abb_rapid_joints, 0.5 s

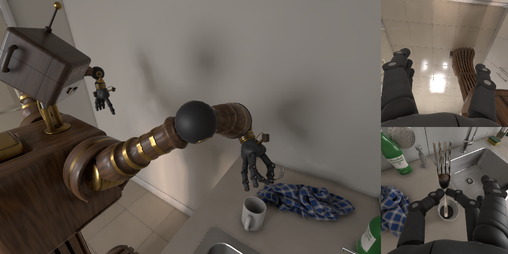R joints -19 129 99 -94 105 36, 388 -660 1130, -45 -70 -56, -88 47 12, 0, tips 0 -9 144, 23 78 145, 0 9 146, -23 78 145. L joints -3 147 114 -36 67 -76, 435 371 1141, 0 0 -100, 0 -100 0, 126, tips 0 76 145, 23 -74 147, 0 -74 147, -23 -74 147. Torso joints 673. Camera -137 -731 1569, 72 53 -45, 59 -81 -2
T_ROB_R: MoveAbsJ [-19.5,129.1,99.0,-94.4,104.6,36.2], vmax, fine, tool0;
T_ROB_R: g_MoveTo 0.0;
T_ROB_R: Set_thumb [0.0,-8.7,144.3];
T_ROB_R: Set_index [23.0,77.7,145.3];
T_ROB_R: Set_middle [0.0,8.8,146.1];
T_ROB_R: Set_ring [-23.0,78.1,144.9];
T_ROB_L: MoveAbsJ [-2.6,146.7,114.5,-36.3,67.1,-75.8], vmax, fine, tool0;
T_ROB_L: g_MoveTo 126.1;
T_ROB_L: Set_thumb [0.0,75.7,144.9];
T_ROB_L: Set_index [23.0,-74.1,146.5];
T_ROB_L: Set_middle [0.0,-74.1,146.5];
T_ROB_L: Set_ring [-23.0,-74.1,146.5];
Set_torso [673.3];

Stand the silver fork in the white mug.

T_ROB_R: MoveAbsJ [-20.2,125.9,99.9,-101.8,111.3,38.9], vmax, fine, tool0;
T_ROB_R: Set_thumb [0.0,10.0,134.3];
T_ROB_R: Set_index [23.0,77.6,145.4];
T_ROB_R: Set_middle [0.0,-21.1,128.2];
T_ROB_R: Set_ring [-23.0,78.8,145.0];
